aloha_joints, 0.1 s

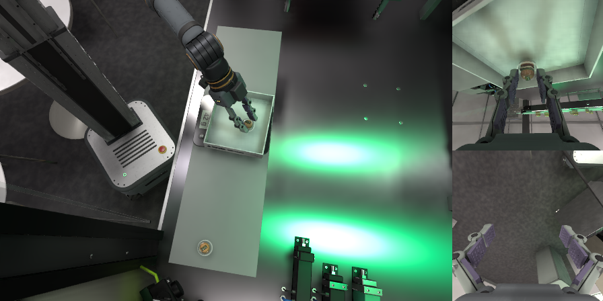R joints -18 83 89 84 -72 -1, 393 -548 175, 0 0 -100, 0 100 0, 106. L joints -4 22 96 10 -63 23, 520 362 63, 49 16 -86, -31 95 0, 32. Torso joints 869. Camera 755 146 717, -29 17 -94, 59 81 -3
[-0.062, 0.384, 1.681, 0.182, -1.102, 0.405, 0.30, -0.318, 1.453, 1.553, 1.459, -1.252, -0.018, 1.00, 0.869]

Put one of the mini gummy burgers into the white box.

[-0.062, 0.373, 1.658, 0.172, -1.081, 0.400, 0.27, -0.329, 1.465, 1.556, 1.470, -1.240, -0.015, 1.00, 0.869]
